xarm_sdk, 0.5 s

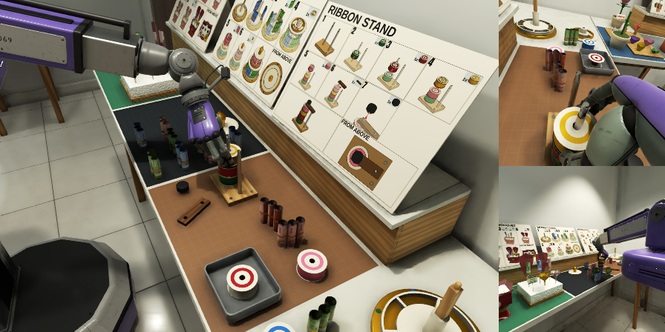R 642 -291 96, 40 -12 -91, -32 -95 -1, 52, tips 15 13 122, 24 80 123, 6 79 123, -8 29 69, -17 31 62. Base. Camera 444 -988 616, 27 74 -61, 94 -35 0
arm.set_servo_cartesian([641.8, -290.9, 96.4, -179.4, -24.7, -18.6])
arm.set_gripper_position(473)
arm.move_thumb(15.0, 12.6, 122.2)
arm.move_index(23.9, 79.6, 123.2)
arm.move_middle(6.3, 79.3, 123.3)
arm.move_ring(-7.9, 29.5, 69.3)
arm.move_little(-17.2, 30.9, 61.7)
base.move(0.0, 0.0, 0.0)

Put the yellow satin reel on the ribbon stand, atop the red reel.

arm.set_servo_cartesian([641.1, -291.1, 90.5, -179.4, -24.7, -18.6])
arm.set_gripper_position(450)
arm.move_thumb(15.2, 12.3, 122.4)
arm.move_index(23.7, 77.7, 123.2)
arm.move_middle(6.2, 77.8, 123.0)
arm.move_ring(-8.5, 30.1, 72.0)
arm.move_little(-17.0, 31.4, 65.4)
